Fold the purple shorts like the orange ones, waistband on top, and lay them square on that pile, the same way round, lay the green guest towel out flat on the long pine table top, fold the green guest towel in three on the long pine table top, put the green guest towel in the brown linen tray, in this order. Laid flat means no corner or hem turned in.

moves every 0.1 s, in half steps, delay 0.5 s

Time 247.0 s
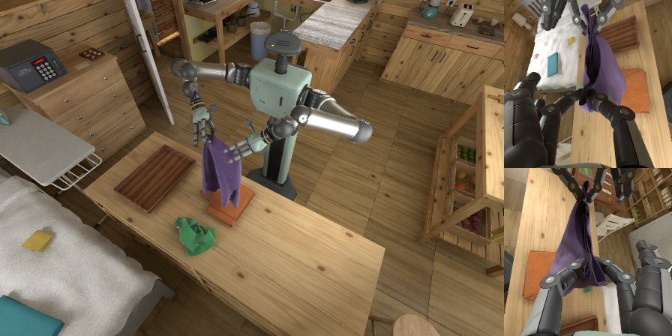C553 R459695433537564433455450426002t500492645i523578645m500512647r477586642e408674547 L489694415424564503545550574000t500507646i523423645m500489648r477423645e616670425

hold
hold
hold
hold
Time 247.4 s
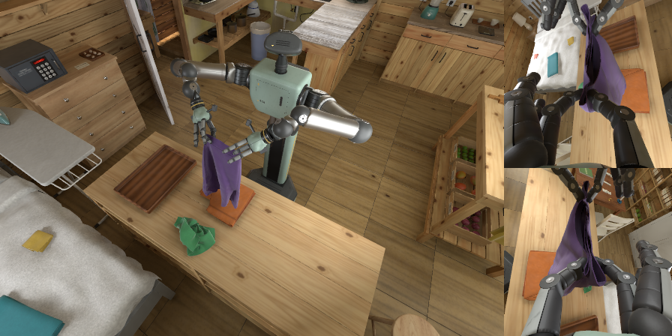C553 R459695433537564433455450426002t500492645i523578645m500512647r477586642e408674547 L489694415424564503545550574000t500507646i523423645m500489648r477423645e616670425

hold
R496498497 L498500497
R491500489 L496502489
R489504481 L491504480498500501500
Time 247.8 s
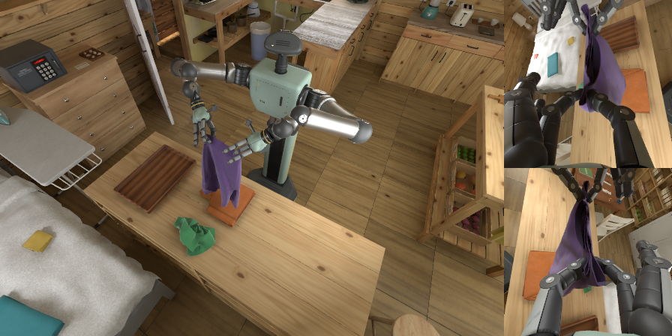C553 R459695433537564433455450426002t500492645i523578645m500512647r477586642e408674547 L489694415424564503545550574000t500507646i523423645m500489648r477423645e616670425

R486506476498500501500 L487504473
R483506473 L486506471
R483504473498500501500 L486506471498498501500
R484504475 L486506471
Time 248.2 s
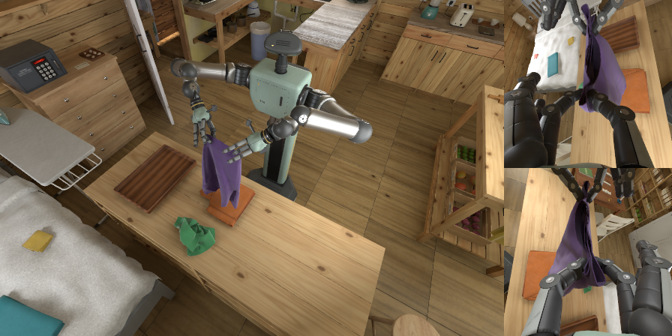C553 R459695432537564433455450426002t500492645i523578645m500512647r477586642e408674546 L489694414423564503545550574000t500507646i523423645m500489648r477423645e615670425

R484504475498500501500 L488504470
R485506474 L489506472
R483506473498500501500 L487506473498498501500
R481506474 L486506471
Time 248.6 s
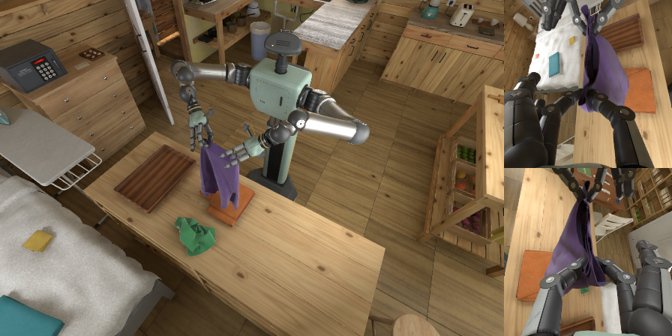C553 R456696427538564433455449426002t500492645i523578645m500512647r477586642e409675543 L486696409423564503545551573000t500507646i523423645m500489648r477423645e612671424

R481506474499500503500 L488506470498500501500e476496497
R481506474e511494478 L486506471498500501500
R484502475497500502500 L487504473
R487500480 L490504478498498501500
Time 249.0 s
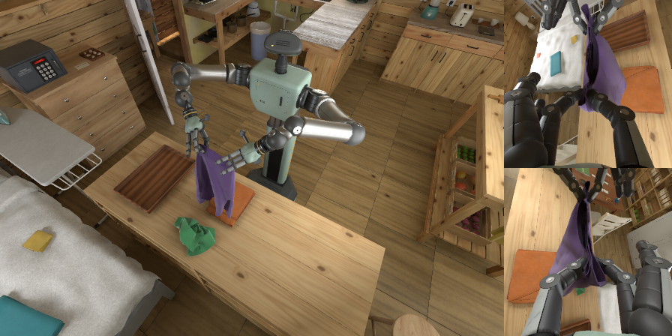C553 R452698420538564433456449426002t500492645i523578645m500512647r477586642e410676538 L483698402423564502545551573000t500507646i523423645m500489648r477423645e608671423

R490502487 L496502484
R494498494 L501498493
hold
L504496503
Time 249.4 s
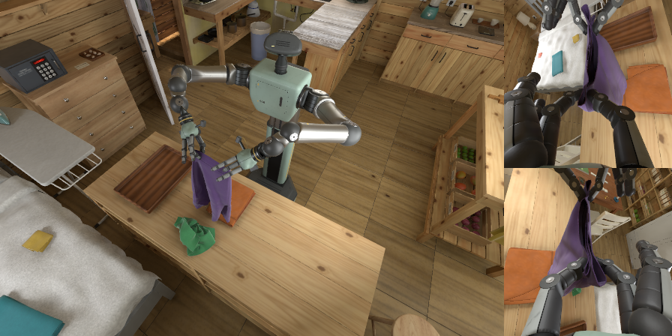C553 R448700413537564433457448426002t500492645i523578645m500512647r477586642e412675534 L479700395423563501544552573000t500507646i523423645m500489648r477423645e604671422

R499496507
hold
hold
hold
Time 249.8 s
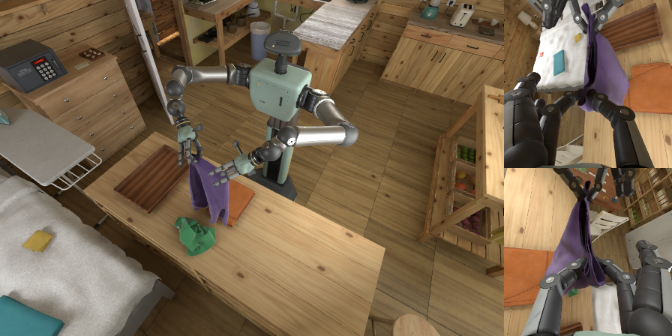C553 R446701409537563432457447427002t500492645i523578645m500512647r477586642e413675531 L477701391422563501543553573000t500507646i523423645m500489648r477423645e601671422

R502506508 L507508508
R506518515502500499500 L508520514
R511532524 L514530522502500499500
R513538527502500499500 L517538527503500498500
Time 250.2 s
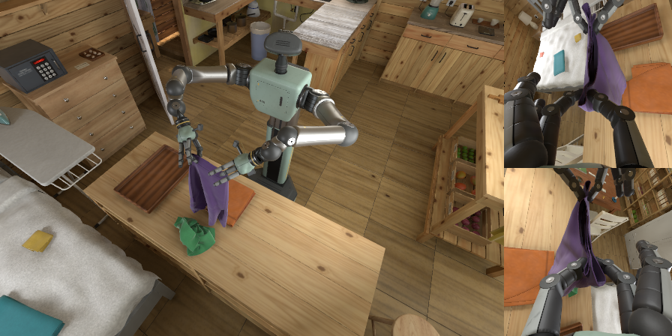C553 R446701409537563432457447427002t500492645i523578645m500512647r477586642e413675531 L477701391422563501543553573000t500507646i523423645m500489648r477423645e601671422

R516542532503502498500 L521542530503500498500
R517540534503502498500 L522540531503500498500
R519538535505500497500 L523538533505500497500
R519538538507500496500e492514518 L524538535506498494500
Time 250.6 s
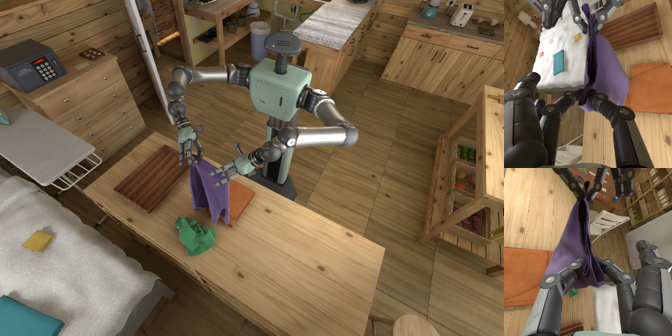C553 R446703410538564433457448427002t500492645i523578645m500512647r477587642e413677532 L477703392422563501543553573000t500507646i523423645m500489648r477423645e602673421

R519536538507500496500 L522536536506500494500e517510502
R520534539507500496500 L523534538507500496500
R521530541507500496500 L524530539507500496500
R522530543509500495500 L527532540509500495500
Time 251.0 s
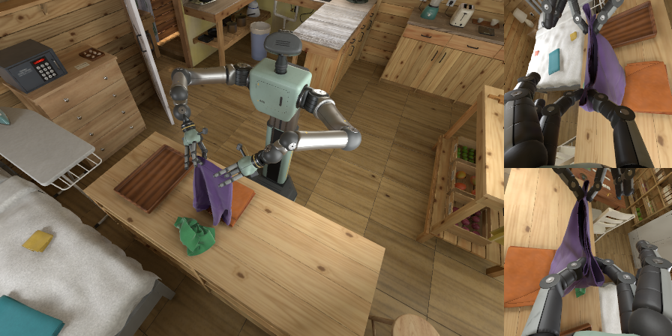C553 R450712415538564433456450426002t500492645i523578645m500512647r477587642e410682536 L481712397423564502544551574000t500507646i523423645m500489648r477423645e607678421

R522528540509500495500 L526530538509500495500
R522530540507500496500 L524528539507500496500
R523530542507500496500 L525530541506500494500
R523530545507500496500 L525530541508500493500
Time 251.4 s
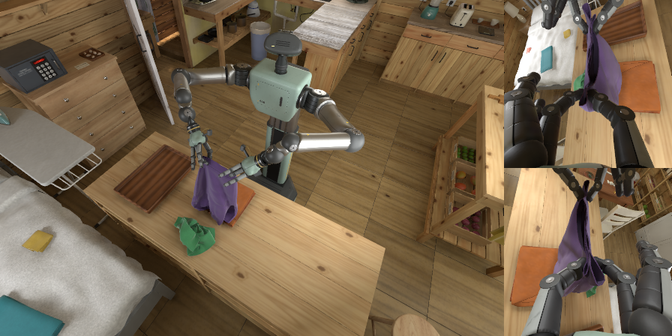C553 R454720423540566437454455424002t500492646i523578645m500512647r477587642e408685541 L485720404425566505546546576000t500507646i523423645m500489648r477423645e612681422

R523532545509500495500 L525532541509500495500e514508504
R522532543509500495500 L523532542509500495500
R522532540509500495500 L524530539509500495500
R524530539510500494500 L525530541510500494500
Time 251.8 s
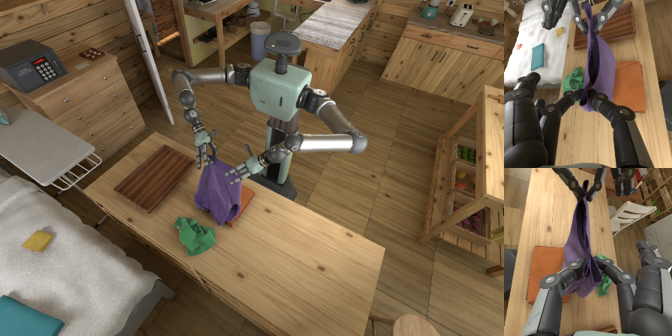C553 R459728431542568440453461421002t500492646i523578645m500512647r477587642e406689545 L490727412427568509547540579000t500507646i523423645m500489648r477423645e616684422

R524528539510500494500 L525528541510500494500
R524528539510500494500 L525528541510500494500
R522530540510500494500 L525530541510500492500
R522530540510498494500 L522530540510500492500
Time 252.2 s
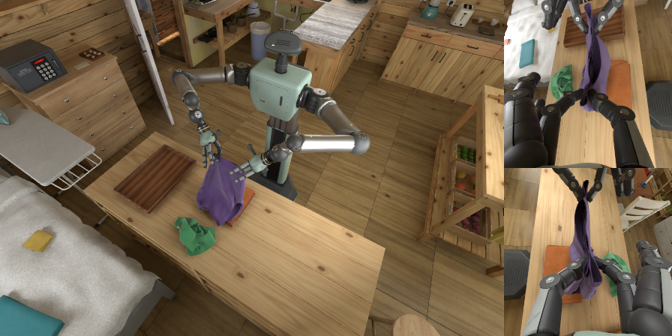C553 R464735439544570444451467419002t500492646i523578645m500512647r477587642e405692549 L494734421430570513548533581000t500507646i523423645m500489648r477423645e620686423

R522528540509498495500e497506511 L524530539509500495500
R520526537509500495500 L523528538509500495500e512506505
R517520531509500495500 L520522532507500496500
R512514525507500496500 L514514522505500497500
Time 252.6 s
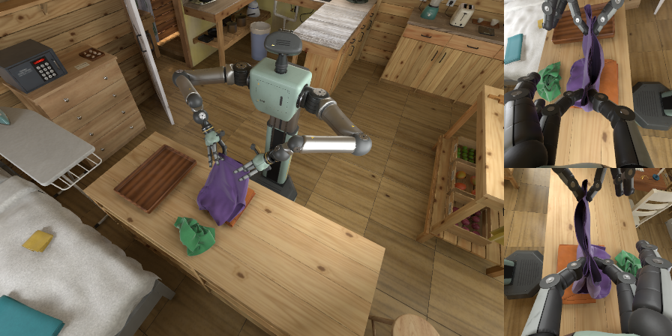C553 R469742447548572449450475417002t500492646i523578645m500511647r477587642e405695552 L500741429433572518549525583000t500507646i523423645m500489648r477423645e623689424

R506508515 L509510511
hold
hold
hold
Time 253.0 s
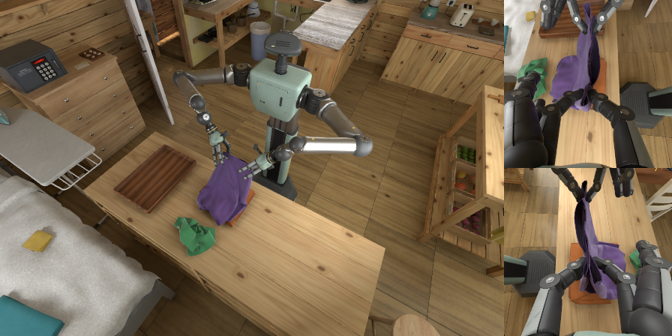C553 R474748455551573455450483415002t500492646i523578645m500511647r477587641e404697555 L505748438436573523550517585000t500507646i523423645m500489648r477423645e626692425

hold
hold
hold
hold
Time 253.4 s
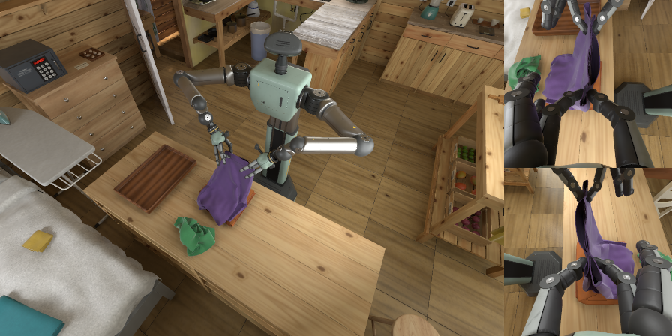C553 R475751458552574457449486415002t500492646i523578645m500511647r477587641e404698556 L506750440437573525550515585000t500507646i523423645m500489648r477423645e627692426

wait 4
L502498503
R503500510 L505498509502500499500
R506500515502500499500 L510500513503500498500
R510500522503500498500 L513502520503500498500
R513500527505500497500 L516502525505500497500
R515502531505500497500 L518502529504500495500
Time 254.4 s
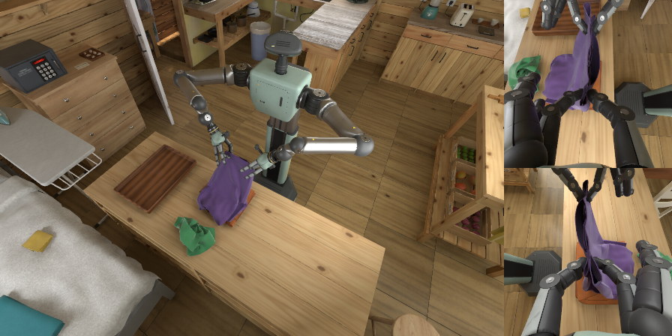C553 R475751458552574457449486415002t500492646i523578645m500511647r477587641e404698556 L506750440437573525551515585000t500507646i523423645m500489648r477423645e627692426

R516502532505500497500 L516502530504500495500
R515502531507500496500 L516502530505500497500
R515502531507500496500 L517502527505500497500
R514502529505500497500 L517502527505500497500
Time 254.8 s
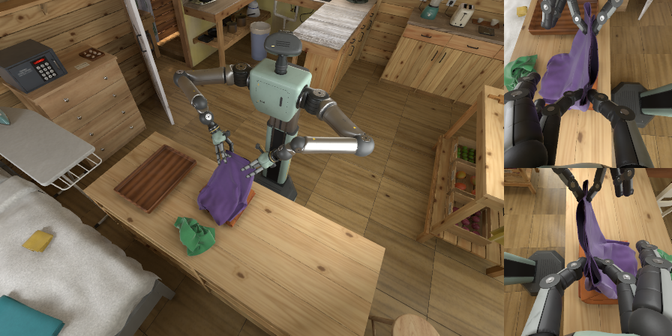C553 R477751461553574458449488415002t500492646i523578645m500511647r477587641e404698557 L508751443438573527551512585000t500507646i523423645m500489648r477423645e628693426

R514502529506500499500 L516502530507500496500
R516502530506500499500 L519502531507500496500
R516502530505500497500 L519502526505500497500
R513502523505500497500 L514502522503500498500
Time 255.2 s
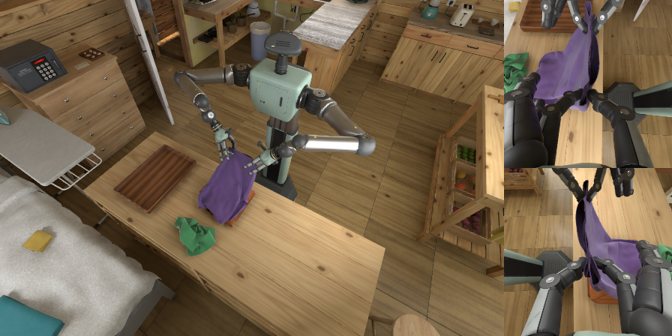C553 R480752467555574461449493414002t500492646i523578645m500511647r477587641e404699560 L511752449440574529551508586000t500507646i523423645m500489648r477423645e630693427

R508500518e500494504 L511500517503500496500
R504498511502500499500 L508500510
R501498506
hold
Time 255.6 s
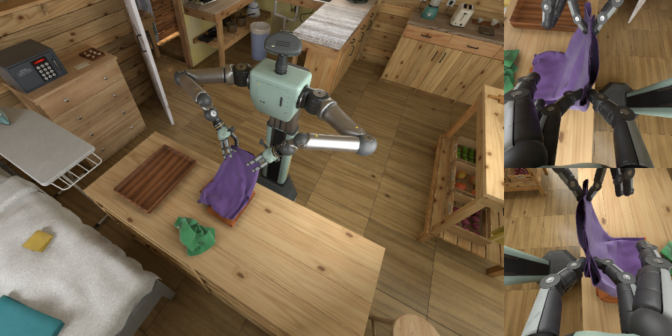C553 R484753473556575464449497414002t500492646i523578645m500511647r477587641e404699562 L515753455441574533551503586000t500507646i523423645m500489648r477423645e632694428

hold
L504498503500500500500
hold
hold
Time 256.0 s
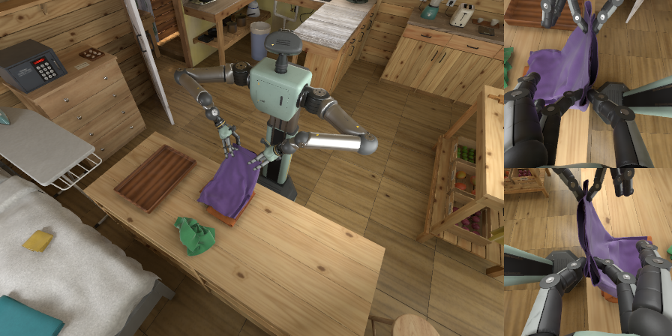C553 R485753475557575466449499414002t500492646i523578645m500511647r477587641e404699563 L517753457442574534551500586000t500507646i523423645m500489648r477423645e633693429

hold
hold
hold
R500498504
